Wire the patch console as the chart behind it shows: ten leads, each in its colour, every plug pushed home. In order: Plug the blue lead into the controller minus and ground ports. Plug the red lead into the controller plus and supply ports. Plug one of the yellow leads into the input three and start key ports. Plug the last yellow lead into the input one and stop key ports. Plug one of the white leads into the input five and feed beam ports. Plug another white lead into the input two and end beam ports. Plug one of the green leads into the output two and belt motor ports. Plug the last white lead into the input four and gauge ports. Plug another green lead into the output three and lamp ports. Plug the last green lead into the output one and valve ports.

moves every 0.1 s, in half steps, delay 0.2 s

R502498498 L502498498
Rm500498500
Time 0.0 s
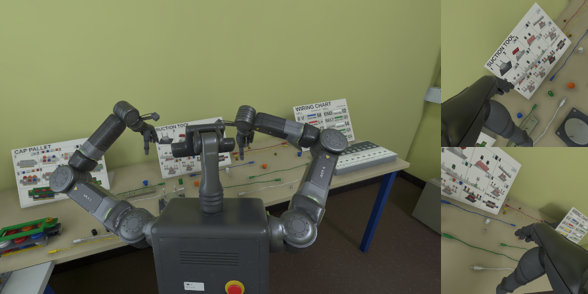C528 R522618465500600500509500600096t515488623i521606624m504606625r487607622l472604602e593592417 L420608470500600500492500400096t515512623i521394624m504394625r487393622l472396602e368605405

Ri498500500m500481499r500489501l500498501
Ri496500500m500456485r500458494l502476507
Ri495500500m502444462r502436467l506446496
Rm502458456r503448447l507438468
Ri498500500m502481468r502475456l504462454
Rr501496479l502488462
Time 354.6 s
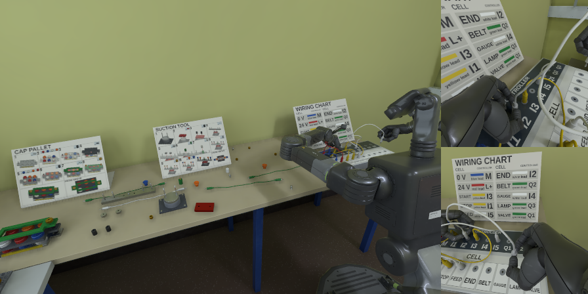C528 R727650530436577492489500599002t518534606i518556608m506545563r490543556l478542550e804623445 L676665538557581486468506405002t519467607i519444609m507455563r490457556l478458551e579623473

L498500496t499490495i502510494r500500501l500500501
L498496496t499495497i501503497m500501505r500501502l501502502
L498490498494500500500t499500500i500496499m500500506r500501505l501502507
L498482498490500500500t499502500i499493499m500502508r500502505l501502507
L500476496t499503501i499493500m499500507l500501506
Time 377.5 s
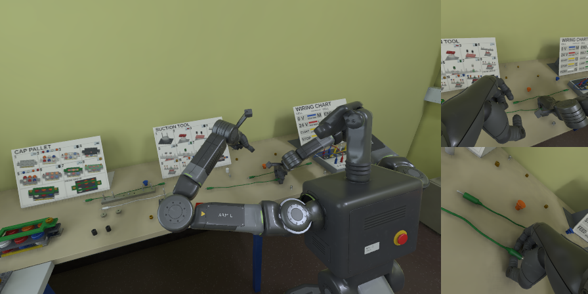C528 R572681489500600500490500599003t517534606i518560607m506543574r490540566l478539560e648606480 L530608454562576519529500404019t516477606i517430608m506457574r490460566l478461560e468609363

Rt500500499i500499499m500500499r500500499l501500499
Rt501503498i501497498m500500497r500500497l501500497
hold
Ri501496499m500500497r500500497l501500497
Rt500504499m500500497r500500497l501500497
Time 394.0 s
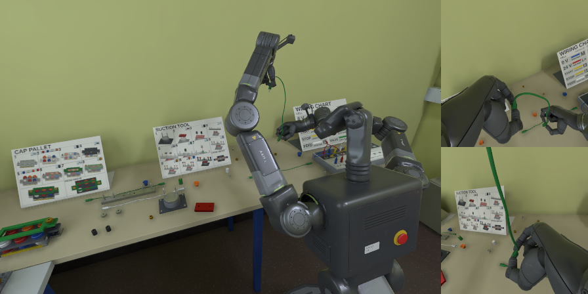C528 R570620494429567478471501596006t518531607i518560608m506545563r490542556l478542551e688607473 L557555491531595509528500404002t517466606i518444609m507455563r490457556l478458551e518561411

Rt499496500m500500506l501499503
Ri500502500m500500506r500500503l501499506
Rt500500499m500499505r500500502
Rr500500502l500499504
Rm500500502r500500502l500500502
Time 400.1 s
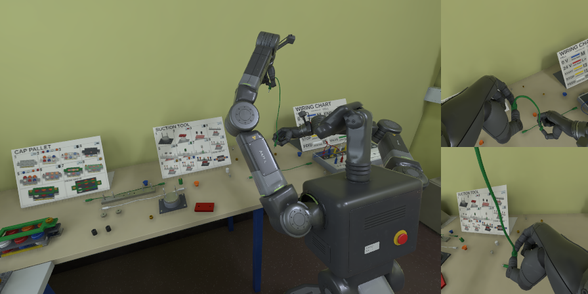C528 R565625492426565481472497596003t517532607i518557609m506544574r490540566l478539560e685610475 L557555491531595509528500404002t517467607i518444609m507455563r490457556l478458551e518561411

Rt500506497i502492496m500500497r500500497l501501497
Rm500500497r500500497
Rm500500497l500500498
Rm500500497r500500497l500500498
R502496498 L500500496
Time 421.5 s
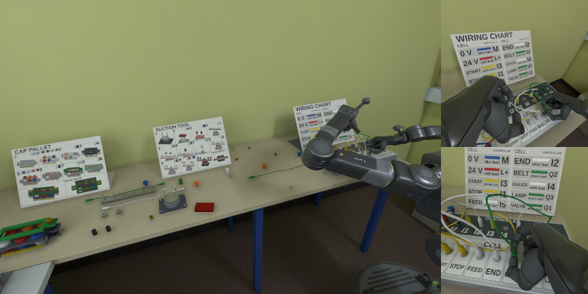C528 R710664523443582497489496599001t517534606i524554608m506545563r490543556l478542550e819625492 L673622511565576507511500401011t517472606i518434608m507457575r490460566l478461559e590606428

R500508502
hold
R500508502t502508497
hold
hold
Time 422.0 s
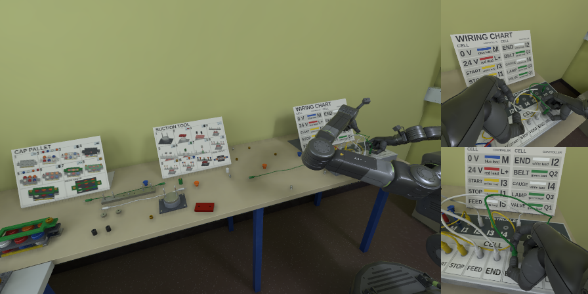C528 R710664523443582497489496599000t517534606i525554607m506545563r490543556l478542550e819626492 L673622511565576507511500401011t517472606i518434608m507457575r490460566l478461559e590606428

hold
Rt503510495i497489492
Rt503511495i497488492
R500506500t503512494i498488491
hold
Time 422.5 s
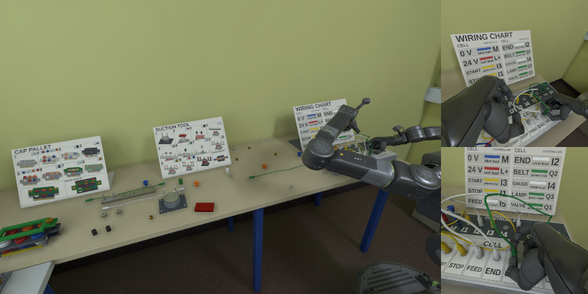C528 R710665523443582497489496599001t518534607i521555608m506545563r490543556l478542550e819626492 L673622511565576507511500401011t517472606i518434608m507457575r490460566l478461559e590606428

R504506496i502488492
R502506496
hold
hold
hold
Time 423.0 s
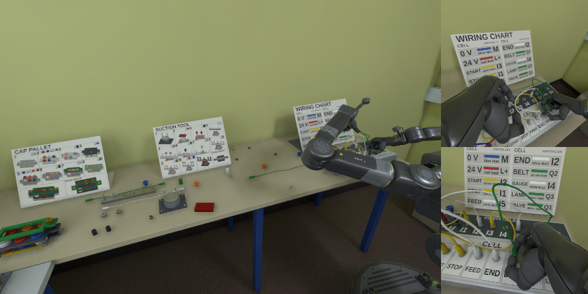C528 R710665524443582497489496599001t520533607i520555607m506545563r490543556l478542550e819626492 L672622511565576507511500401011t517472606i518434608m507457575r490460566l478461559e590606428

hold
hold
R502502496t499507497i500493497
R502496496498500500500t501500500i500499500
R502490496494500500500t500499500i500501500
R502482496492500502500t500498500i500501500
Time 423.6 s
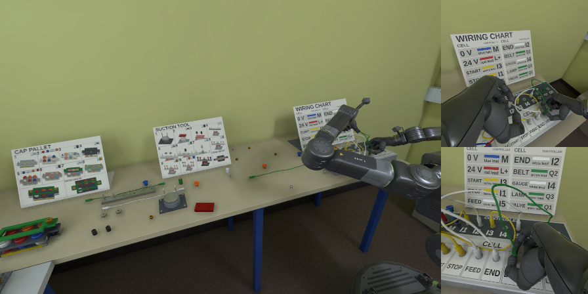C528 R710665524443582497489496599001t520533607i520555607m506545563r490543556l478542550e819626492 L672622511565576507511500401011t517472606i518434608m507457575r490460566l478461559e590606428

R502476498494500504500t500497500i500502499
R504476498t500497500i500502499
R502484498i500505500m500499502r500499502l500499501
Rt499501499i499504500m500499506r500498503l500499503
Rt498502499m500498507r500498507l501498506
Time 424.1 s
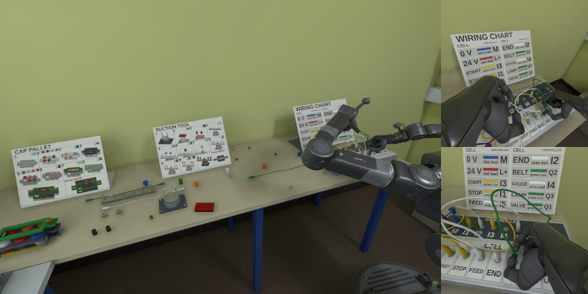C528 R710661523442581493489500599006t520530607i520558607m506545563r490543556l478542550e820624492 L673622511565576507511500401011t517472606i518434608m507457575r490460566l478461559e590606428

Ri499502500m500499507r500500504l500499504
Rt498501500i499501501m500500506r500500503
Rr500500502l500500502
Rt499505500i499496500r500499504l501499504
R502500496i500495500r500499504
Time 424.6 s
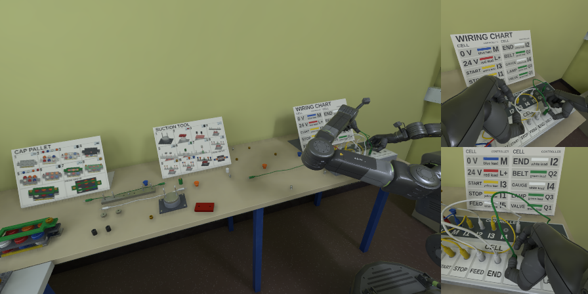C528 R710660523442581493489500599006t518531606i518563608m506543573r490542562l478540556e820624492 L673622511565576507511500401011t517472606i518434608m507457575r490460566l478461559e590606428

R502500496500502500500i500495500
Rt500502500i501495500
R502500498i501495500
R502504498t500501500i501495500
R502508498t500502500i500499500
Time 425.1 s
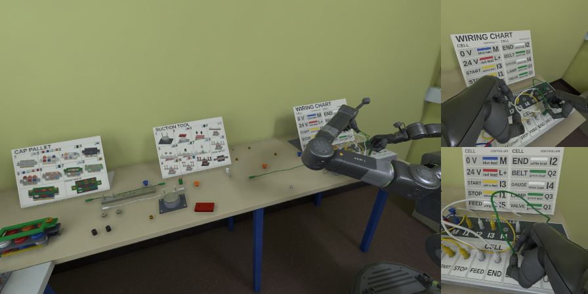C528 R710661523442581494490500599000t517536606i518557608m507543574r490540566l478539560e820624492 L673622511565576507511500401011t517472606i518434608m507457575r490460566l478461559e590606428

R502510498t500502498i500496498r500500499
R502516498t500506496i501492495m500500497r500500497l501500498
R500518498t501509495i502489494
R500522498498500498500m500500497r500500497l501501497
R500526498m500500497r500500497l501500497
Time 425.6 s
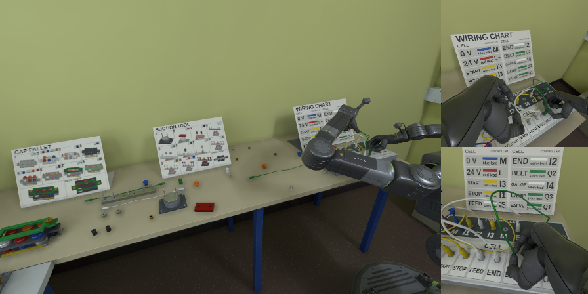C528 R710661523441581494490499599000t518536606i519555607m507543573r490540565l479539559e820625492 L673622511565576507511500401011t517472606i518434608m507457575r490460566l478461559e590606428

R502528498m500500497
R500524496m500500497r500500497l500500498
R502522496
Rm500500497r500501497l500500498
hold
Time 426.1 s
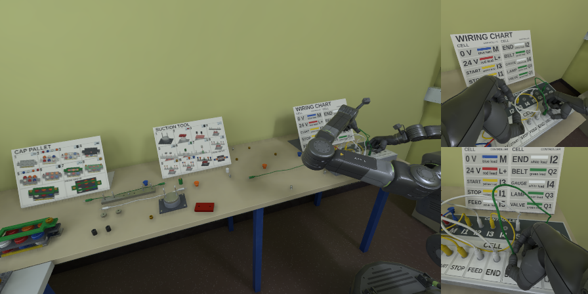C528 R710663523441581494490499599000t519535605i519554607m507543568r490540561l479539555e820626492 L673622511565576507511500401011t517472606i518434608m507457575r490460566l478461559e590606429

Rm500500497r500501497l500501498
hold
Rt499509497i501492497r500500499 L504494498
R500518496t499503499i500500499m500500504r500500502l501500502 L508490498500498500500
R502514496t498495502i498508501m500499507r500499506l501499506 L512484498
R502508496t498493502i498511501m500499508l500499505 L514480498500498502500
R502500498t497491503i497512502m500500506 L516478496
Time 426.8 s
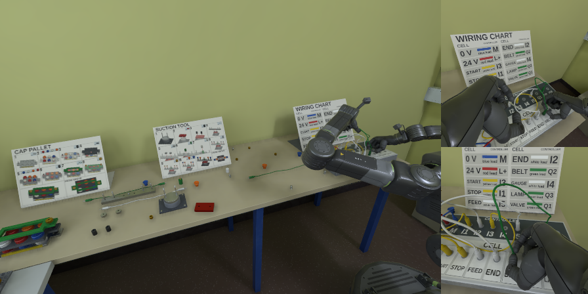C528 R710663523442581494489499599000t520536605i519554606m507543565r490541558l478540552e820626492 L673622511565576508511500401011t517472606i518434608m507457575r490460566l478461559e590606429

R500494496t496490504i499507501m500500502r500500502l500500502 L518476494500498500500
R504486496t498494502i500502501m499501502r500500502 L518476494
R514478498t500499500i500499500r500500502 L518476494502498500500
R524472496t501502499m500501501r500500502l500500501 L518480494
R532466488 L518480494500498500500
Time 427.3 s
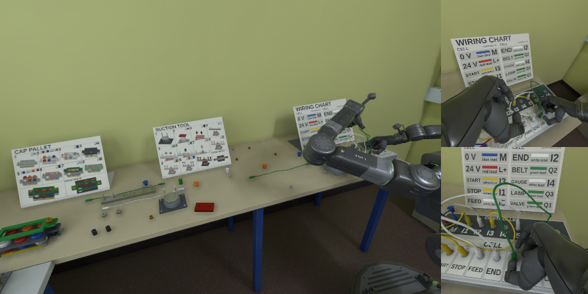C528 R710663523442581493490501599013t517526607i517567608m506543573r490540564l479539558e820625492 L677617511565576509513500401011t517472606i518434608m507457575r490460566l478461559e592602431

R540458478e538472472 L516478496500496500500
R546448466 L516476496
R552442460 L518478494500498502500
R558438458 L516480496
R560430462 L516478496500498500500
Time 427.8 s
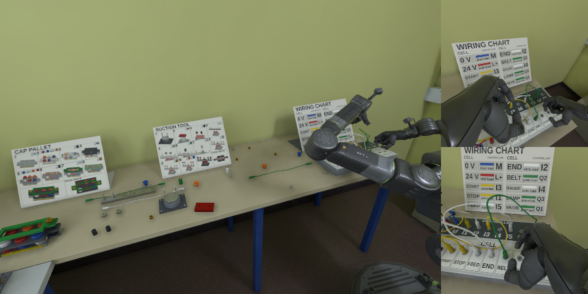C528 R719653518442581494490500599011t518528607i517566608m506543574r490540566l478539559e828619485 L681611510564576511515501401011t517472606i518434608m507457575r490460566l478461559e594598433

R558424462 L516478496
R534420472500496502500 L516480496500498500500e510482506
R492418486498494504500 L516480496500498500500e512480506
R454424504498492506500e460462536 L514478496500496500500e512480506
R426436515498492506500e442460552 L514478496
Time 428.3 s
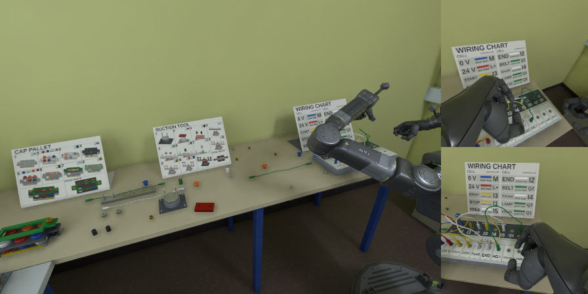C528 R732635509441581494489500599011t518528607i517566608m506543574r490540566l478539559e840614473 L685606509564576511517501401011t517472606i518434608m507457575r490460566l478461559e597594435

R422450519498492506500e434464552 L514480496
R432462514500494506500 L512482496
R456476510500496504500 L508490496500498500500
R480484504
hold
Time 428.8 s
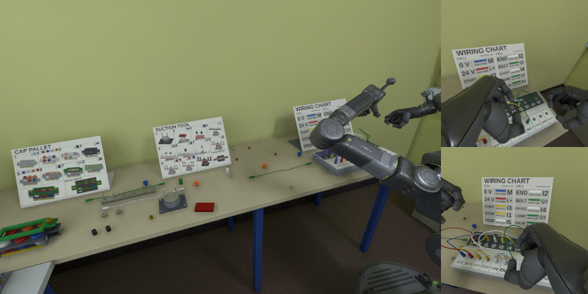C528 R717620512438578488483501598011t518528607i517566608m506543574r490540566l478539559e826605484 L689601508563576512519500402011t517472606i518434608m507457575r490460566l478461559e600590437

L500498498
hold
R500500498
hold
R500500498
R500500498
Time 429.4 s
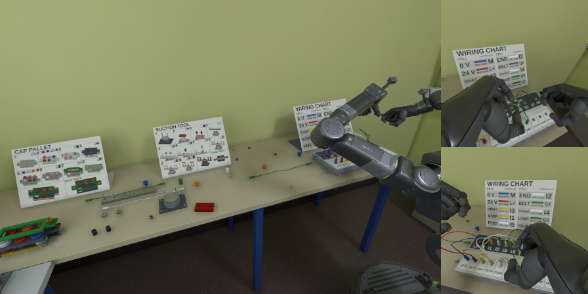C528 R714618513438577488482501598011t518528607i517566608m506543574r490540566l478539559e824604486 L689601508563576513520500402011t517472606i518434608m507457575r490460566l478461559e600589437

hold
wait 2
B501503502
L500498498 B503509505
B505515508
B507522511
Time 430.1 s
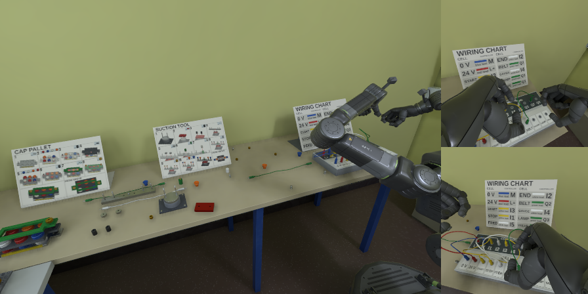C528 R713618513437577488481501598011t518528607i517566608m506543574r490540566l478539559e822604487 L689600508563577513520500402011t517472606i518434608m507457575r490460566l478461559e598589436

B509528515
B511534518
B512540521
R498498498 B514545523
B515549526
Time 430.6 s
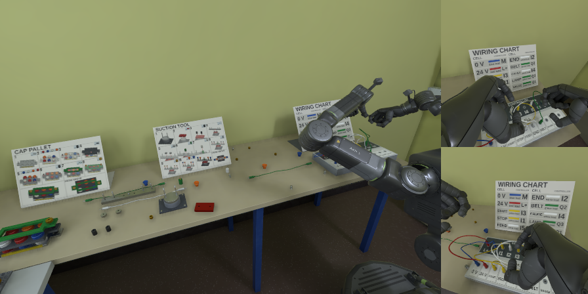C528 R695618514438577485477501597011t518528607i517566608m506543574r490540566l478539559e806604492 L671601508562576516524500403011t517472606i518434608m507457575r490460566l478461559e585589433

B516554529
B517559531
L498498496 B519562533
B520564534
B520568536
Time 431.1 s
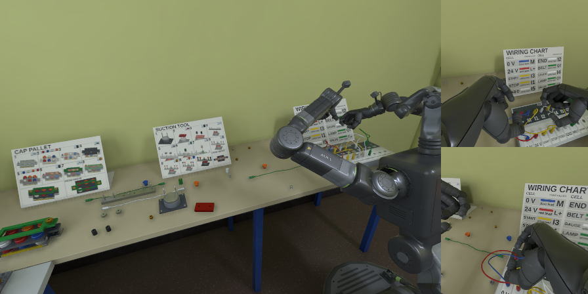C528 R655618513440577479468501595011t518528607i517566608m506543574r490540566l478539559e768604502 L632601504560577522534500406011t517472606i518434608m507457575r490460566l478461559e553589421

B520570537
B521571538
B521571537
B521572538
B521571537
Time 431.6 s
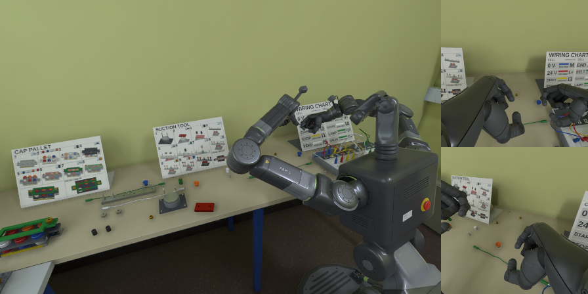C528 R597618503444577470454501589011t518528607i517566608m506543574r490540566l478539559e704604510 L575601492557576531547500412011t517472606i518434608m507457575r490460566l478461559e506589395

B521571538
B520568536
B520567536
B519564534
B518561532
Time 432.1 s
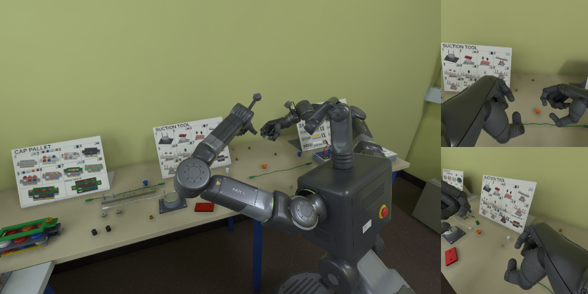C528 R549618489448577463443501582011t518528607i517566608m506543574r490540566l478539559e661604509 L528601475553576538558500418011t517472606i518434608m507457575r490460566l478461559e476589374

B517557530
B516552528
B515548525
B513543522
B512538520
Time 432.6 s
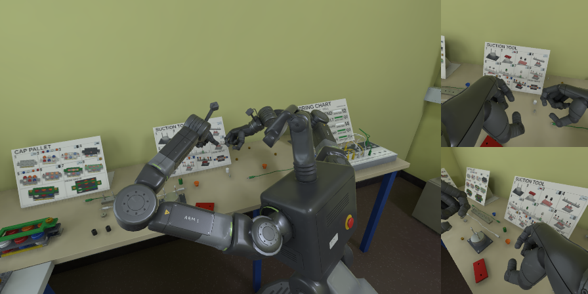C528 R506618470453577458434501575011t518528607i517566608m506543574r490540566l478539559e615604504 L487601454548576544567500426011t517472606i518434608m507457575r490460566l478461559e447589347

B510531517
B508525514
B506519510
B504513507
B502507503
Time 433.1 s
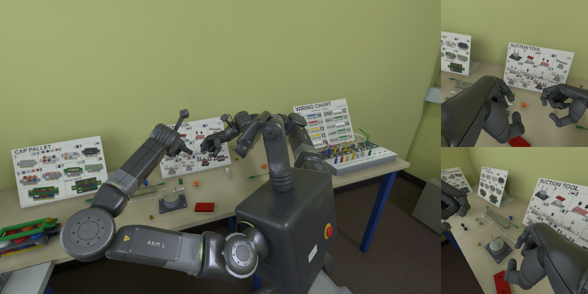C528 R481618457456577454429501570011t518528607i517566608m506543574r490540566l478539559e588604497 L463601439545576547572500431011t517472606i518434608m507457575r490460566l478461559e431589330

hold
hold
hold
hold
hold
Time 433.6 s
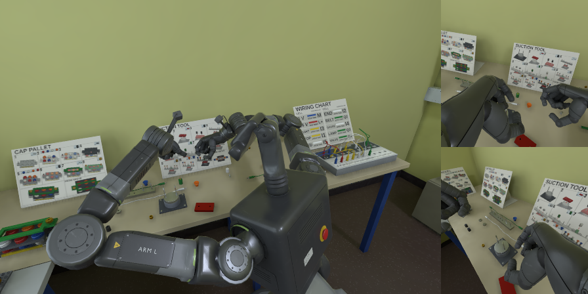C528 R477618454456577454428501570011t518528607i517566608m506543574r490540566l478539559e583604496 L460601436544576547573500431011t517472606i518434608m507457575r490460566l478461559e428589326

R490512506506504494500t499496500i499504500 L498500490t500504500i499497500
R480528518512506486500t499495500i499505500 L498502480t499505500i499495500
R468542526516510480500 L496506470i499496500
R460552530520512476500 L494508464
R458558532522512474500 L492508462
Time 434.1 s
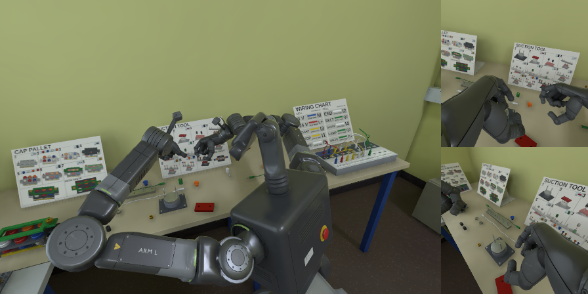C528 R475621456459581458430502571016t517525606i517569608m506543574r490540566l478539559e579604496 L459601435544576547573500431016t517475606i517432608m507457575r490460566l478461559e428590325

R458558534522512474500 L492508462
R458558536522514476500 L494508462
R458558536524514476500 L494508462
R458558534524514474500 L494506464
R458558534524512474500e420494469 L494508464
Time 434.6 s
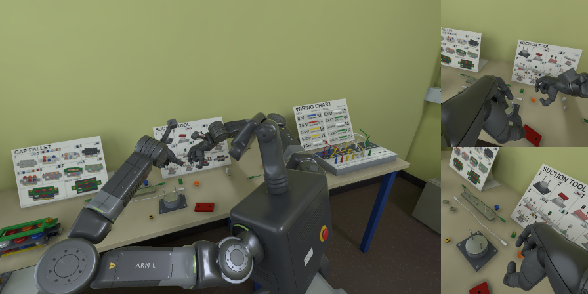C528 R464637466476594477439504579019t517523607i517571608m506543574r490540566l478539559e562601493 L457604425544576547573500432018t516477606i517430608m507457575r490460566l478461559e428595315

R458562536522512476500e424504469 L494508464
R460566536520512480500e426516469 L494508464
R466568530512508486500e446526478 L494506464
R474564526506504494500 L496506464
R482554520 L496506470
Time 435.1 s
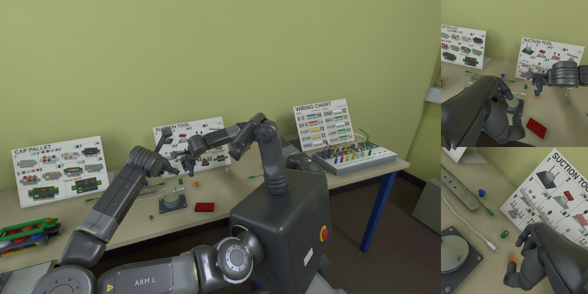C528 R454654477497600497448501586019t517523607i517571608m506543574r490540566l478539559e542602486 L454606416544576548573501432018t516477606i517430608m507457575r490460566l478461559e429601306

R488542516 L498504478
R494524510 L500502488
hold
hold
hold
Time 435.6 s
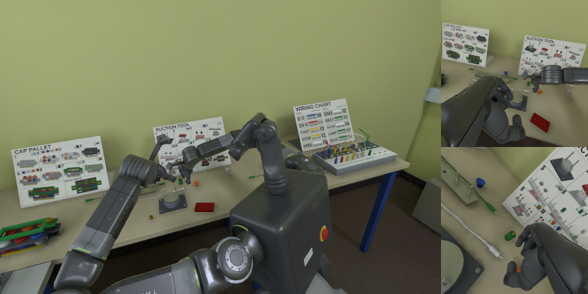C528 R449668482501600500450500587019t517523607i517571608m506543574r490540566l478539559e537609485 L452608409544576547573501431018t516477606i517430608m507457575r490460566l478461559e431605299

hold
hold
R504494500 L506496502
R504494502
hold
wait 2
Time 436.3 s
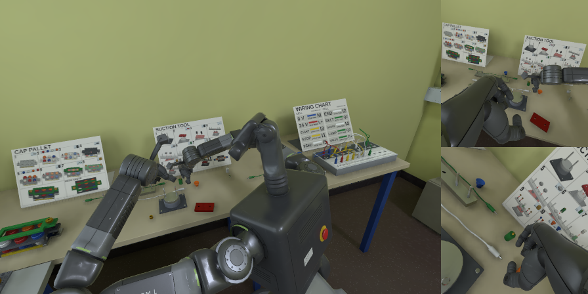C528 R449667482500600500450500587019t517523607i517571608m506543574r490540566l478539559e537608485 L453608409544576547573500431018t516477606i517430608m507457575r490460566l478461559e431605300

R492512494t501505500i501495500 L502498500
R480528490t500503499i500497499
R472542488t500502500i500498500
R472546488t500499500i500499500
R484542492t500503499i501495499m500500498r500500498l501500499
R496532496502500500500t500502500i500498500m499500500r500500501l501500500
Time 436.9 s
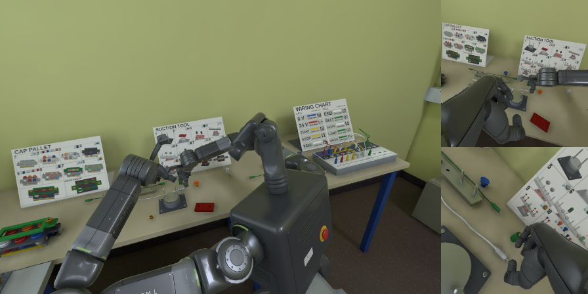C528 R445672481500600500450500587014t517526606i517568607m506543574r490540566l478539559e533612483 L453608409544576547573500431018t516477606i517430608m507457575r490460566l478461559e431605300

R502520500t500503499i500497499r500500499
R502514500500500500500t500500501i499501501m500500501r500500501l500500501
R502510500
R504510500i500501501
Rt501500500
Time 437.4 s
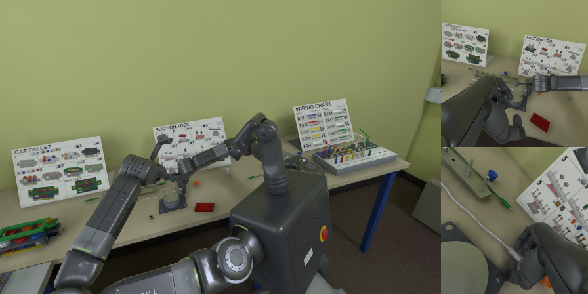C528 R443680480501600501450500587010t517528606i518565607m506543574r490540565l479539559e530616481 L453608409544576547573500431018t516477606i517430608m507457575r490460566l478461559e431605300

hold
hold
R502506496t503499500
Rt502502500i500498500
R502502494t502504500i500495500
R504500494
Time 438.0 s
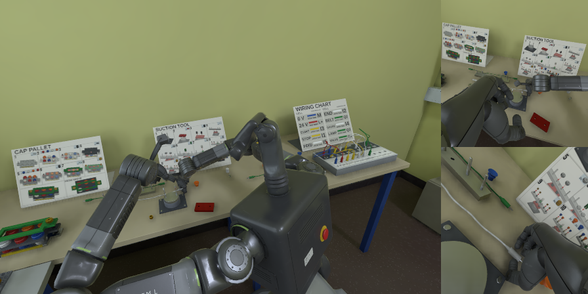C528 R443681480501600500450500587010t516529606i518565607m506543574r490540566l479539560e530617482 L453608409544576547573500431018t516477606i517430608m507457575r490460566l478461559e431605300

Rt501503501i500496501
Rt501502501i500496501
Ri501496500
Rt501502500i501495500
Rt500499499i500499499
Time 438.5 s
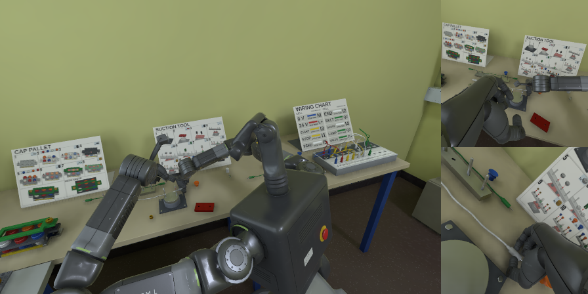C528 R443681480501600500450500587003t517534607i518560608m506543574r490540566l479539560e530616481 L453608409544576547573500431018t516477606i517430608m507457575r490460566l478461559e431605300

Rt500502498i500498499m500500498r500500498l500500498
Rt500503497i500497498m500500497r500500497
Rt501503498m500500497l501500497
Rt501504499i501496499m500500497r500500497l501501497
Rm500500497r500500497
